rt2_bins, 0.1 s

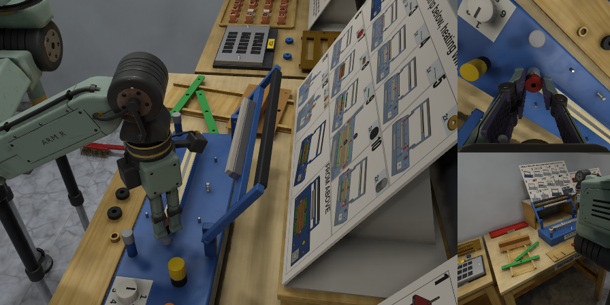R 598 -351 113, -1 0 -100, -63 78 1, 22. Base. Camera 793 -822 660, -13 76 -64, 99 14 -4

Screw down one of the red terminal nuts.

0 128 128 128 128 128 128 255 128 128 128
